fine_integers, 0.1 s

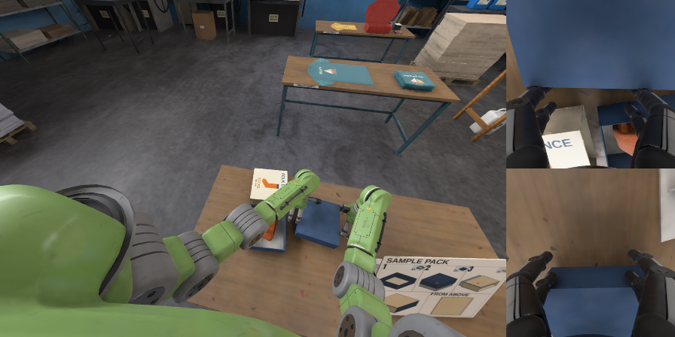R 507 -308 56, 0 2 -100, -100 2 0, 112, tips 18 -64 147, 18 64 147, -18 64 147, -18 -64 147. L 512 -76 55, 0 -2 -100, -100 2 0, 112, tips 19 64 146, 18 -64 146, -18 -63 147, -18 64 147. Base. Camera 106 20 852, 58 18 -79, 30 -96 0
50737,-30836,5599,-21903,22360,163,11204,1838,-6436,14662,1842,6368,14678,-1842,6361,14660,-1842,-6446,14657,51172,-7611,5477,21841,-22340,269,11181,1881,6360,14604,1842,-6421,14626,-1842,-6345,14676,-1842,6377,14687,0,0,0

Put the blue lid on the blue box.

50738,-30315,6516,-21861,22345,233,11174,1842,-6427,14666,1842,6400,14671,-1842,6248,14737,-1842,-6407,14639,51160,-8228,6604,21785,-22321,354,11184,2052,6401,14579,1842,-6358,14674,-1842,-6380,14668,-1842,6412,14679,-4,0,0
